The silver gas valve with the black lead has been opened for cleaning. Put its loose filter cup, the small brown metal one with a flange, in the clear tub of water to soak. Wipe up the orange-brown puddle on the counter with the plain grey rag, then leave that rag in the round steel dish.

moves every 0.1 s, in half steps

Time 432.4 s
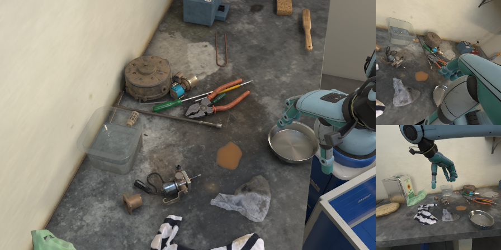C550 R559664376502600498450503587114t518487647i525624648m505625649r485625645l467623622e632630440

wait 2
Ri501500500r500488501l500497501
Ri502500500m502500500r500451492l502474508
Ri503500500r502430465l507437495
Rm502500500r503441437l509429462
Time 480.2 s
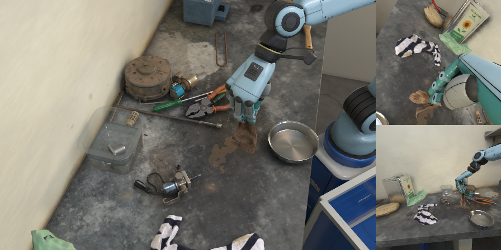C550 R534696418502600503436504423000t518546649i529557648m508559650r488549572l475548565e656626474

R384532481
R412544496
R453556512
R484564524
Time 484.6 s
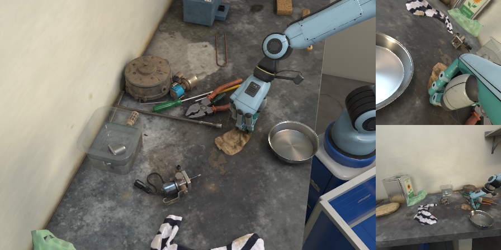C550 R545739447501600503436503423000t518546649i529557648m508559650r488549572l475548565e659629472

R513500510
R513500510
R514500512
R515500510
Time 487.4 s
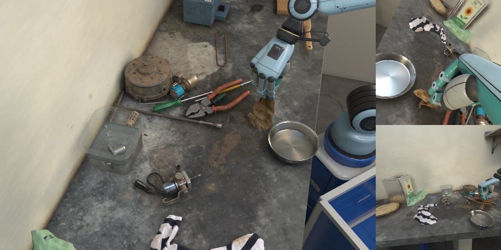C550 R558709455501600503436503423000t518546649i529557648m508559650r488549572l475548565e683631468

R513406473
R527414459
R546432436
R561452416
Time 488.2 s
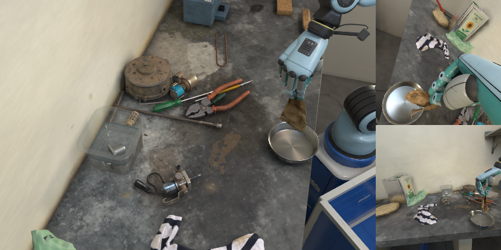C550 R572691434501600504436504423000t518546649i529557648m508559650r488549572l475548565e698635482

R532496458
hold
hold
hold
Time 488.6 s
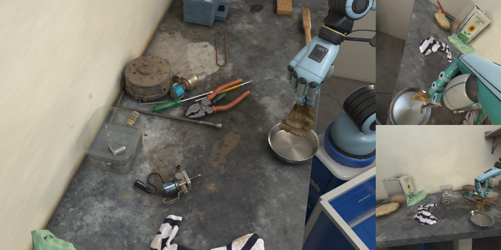C550 R576691429501600503436503423000t518546649i529557648m508559650r488549572l475548565e699637487

hold
hold
hold
hold
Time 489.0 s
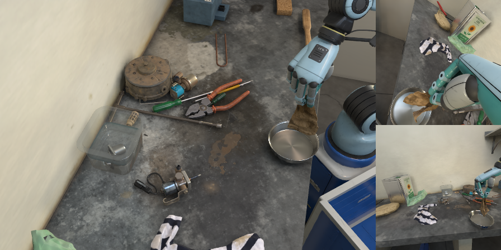C550 R576691429501600503436503423000t518546649i529557648m508559650r488549572l475548565e699637487

hold
hold
hold
hold
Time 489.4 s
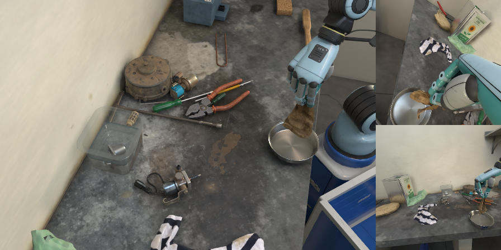C550 R576691429501600503436503423000t518546649i529557648m508559650r488549572l475548565e699637487

hold
hold
hold
hold
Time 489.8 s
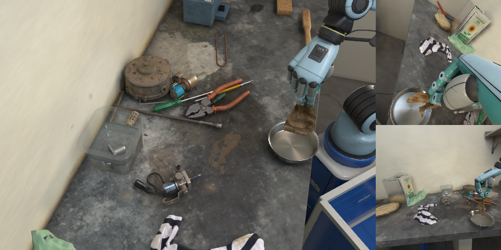C550 R576691429501600503436503423000t518546649i529557648m508559650r488549572l475548565e699637487

hold
hold
hold
hold
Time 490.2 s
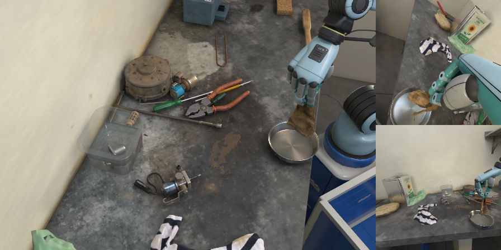C550 R576691429501600503436503423000t518546649i529557648m508559650r488549572l475548565e699637487

hold
hold
hold
hold
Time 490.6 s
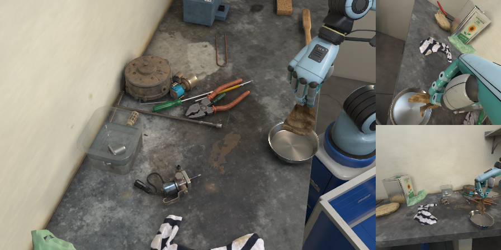C550 R576691429501600503436503423000t518546649i529557648m508559650r488549572l475548565e699637487

hold
hold
hold
hold
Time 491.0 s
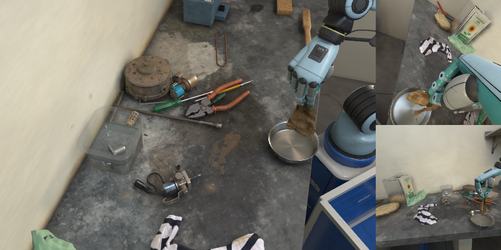C550 R576691429501600503436503423000t518546649i529557648m508559650r488549572l475548565e699637487

hold
hold
hold
hold
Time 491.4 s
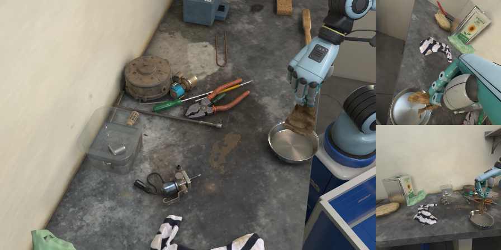C550 R576691429501600503436503423000t518546649i529557648m508559650r488549572l475548565e699637487

hold
hold
hold
hold
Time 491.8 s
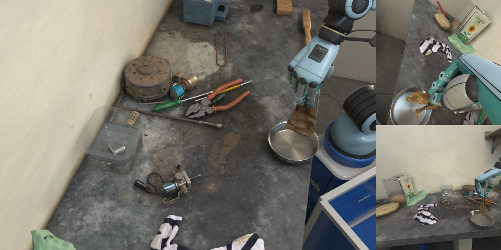C550 R576691429501600503436503423000t518546649i529557648m508559650r488549572l475548565e699637487

hold
hold
hold
hold
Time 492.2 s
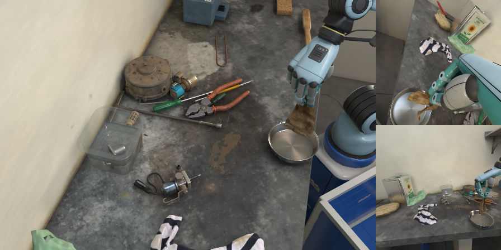C550 R576691429501600503436503423000t518546649i529557648m508559650r488549572l475548565e699637487

hold
hold
hold
hold
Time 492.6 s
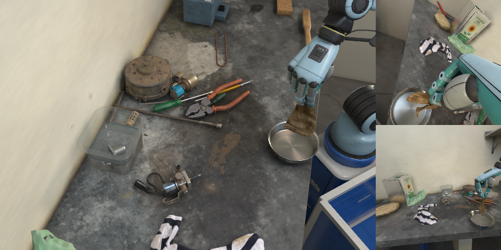C550 R576691429501600503436503423000t518546649i529557648m508559650r488549572l475548565e699637487

hold
hold
hold
hold
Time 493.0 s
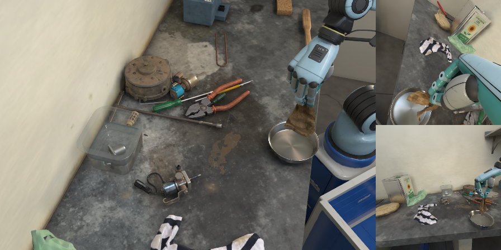C550 R576691429501600503436503423000t518546649i529557648m508559650r488549572l475548565e699637487

hold
hold
hold
hold
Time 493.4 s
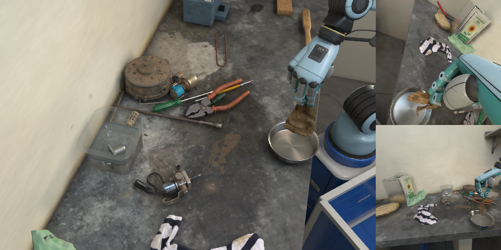C550 R576691429501600503436503423000t518546649i529557648m508559650r488549572l475548565e699637487

hold
hold
hold
hold
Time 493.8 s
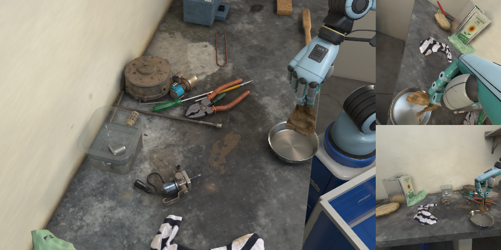C550 R576691429501600503436503423000t518546649i529557648m508559650r488549572l475548565e699637487

hold
hold
hold
hold
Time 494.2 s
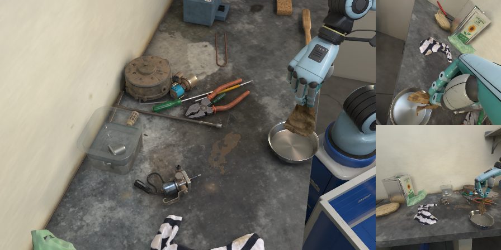C550 R576691429501600503436503423000t518546649i529557648m508559650r488549572l475548565e699637487

hold
hold
hold
hold
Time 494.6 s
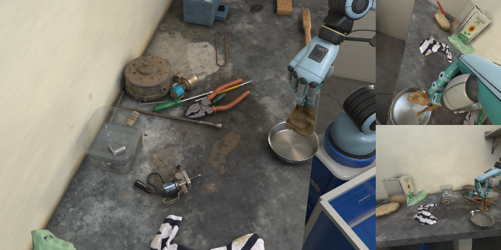C550 R576691429501600503436503423000t518546649i529557648m508559650r488549572l475548565e699637487

hold
hold
hold
hold
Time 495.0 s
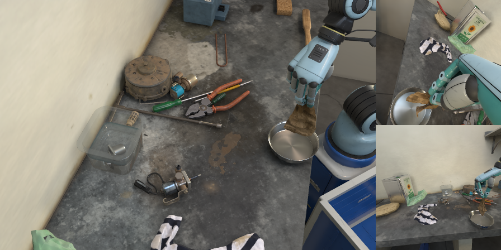C550 R576691429501600503436503423000t518546649i529557648m508559650r488549572l475548565e699637487

hold
R497526497
R494554494
R490584490
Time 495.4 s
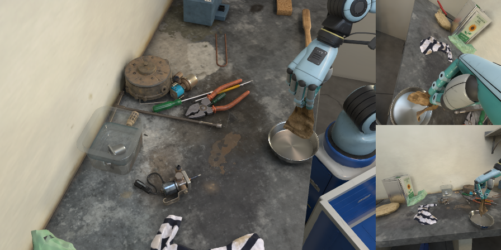C550 R576694428502600503436503423000t518546649i529557648m508559650r488549572l475548565e698637487

R487598490
R493602493
R501598499
R508592506
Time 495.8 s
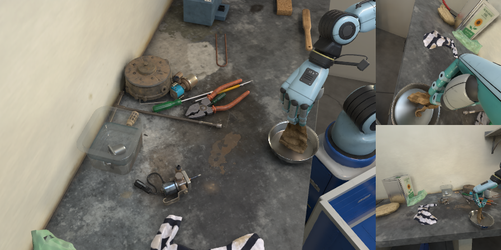C550 R575710427502600503436503423000t518546649i529557648m508559650r488549572l475548565e695636487

R511590511
R511588517
R511586517
R511578514
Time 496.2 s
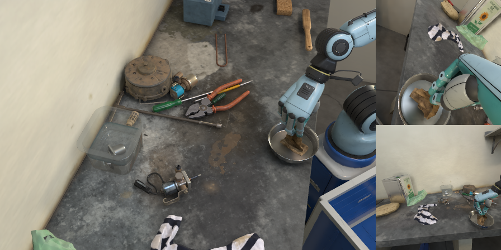C550 R576725429502600503436503423000t518546649i529557648m508559650r488549572l475548565e695637486

R510566510m500496498
R507544507t500501499i501505502m500503499r500499502l501499502
Rt500490499i502516502m500516499r500500502l500500502
Rt500483499i500525500m500522499r500500502l500500502
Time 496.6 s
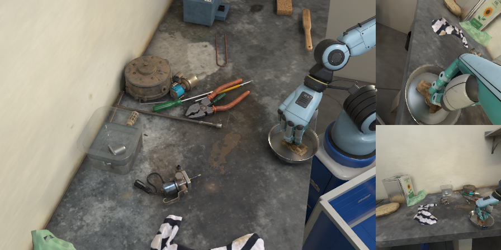C550 R578733431502600503436503423000t518545648i529562650m508564650r488549573l475547566e694637485

Rt499482500i500517499m500520500r500500502l500500502
Ri498514499m500511500r500500502l500500502
Ri499506500r500500502l500500502
Rr500500502l500500502
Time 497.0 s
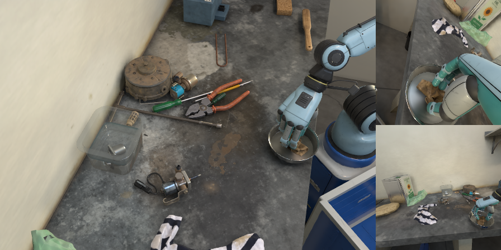C550 R578734431501600503436503423038t518528648i528583649m508584649r488549576l474547569e694637485

Rr500500502
Rr500499502
Rl501499501
hold
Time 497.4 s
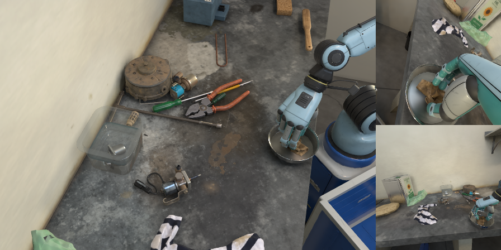C550 R578734431501600503436503423039t517527648i528584649m508584649r488548578l474547570e694637485

hold
hold
R500474500
R499444499
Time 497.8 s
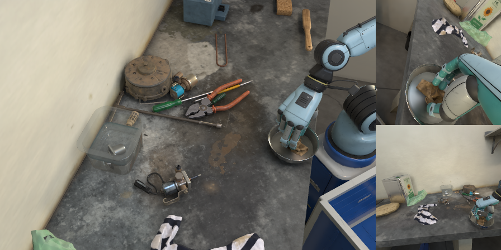C550 R578733431501600503436503423039t517527648i528584649m508584649r488548578l475546571e695637485

R492406500
R482382498
R459374498
R438380496
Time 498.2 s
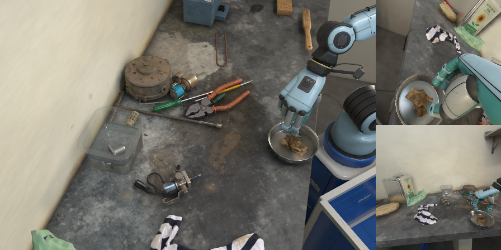C550 R575716430501600503436503423039t517527648i528584649m508584649r488548578l475546571e697637485

R418392496
R414406497
R422424497
R442446498
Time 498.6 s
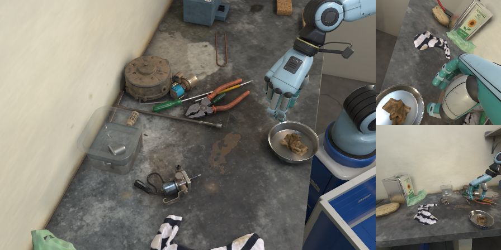C550 R562699430502600503436503423039t517527648i528584649m508584649r488548578l475546571e686632480

R465468498
hold
R494494500
hold
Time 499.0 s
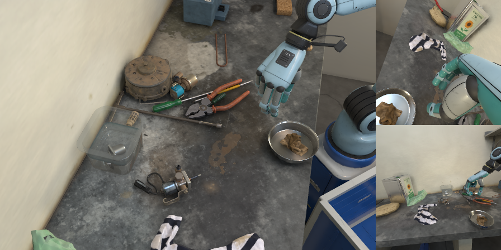C550 R557695430502600503436503423039t517527648i528584649m508584649r488548578l475546571e682631479

hold
hold
hold
hold
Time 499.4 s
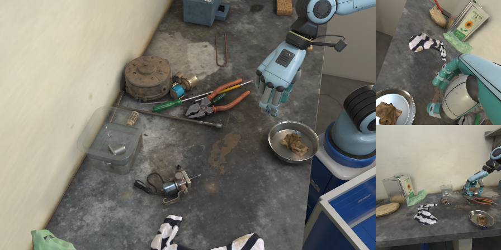C550 R557695430501600503436503423039t517527648i528584649m508584649r488548578l475546571e682631479

hold
hold
hold
hold
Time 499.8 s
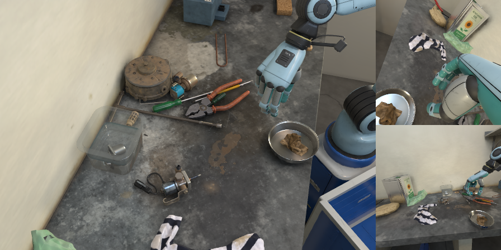C550 R557695430501600503436503423039t517527648i528584649m508584649r488548578l475546571e682631479

hold
hold
hold
hold
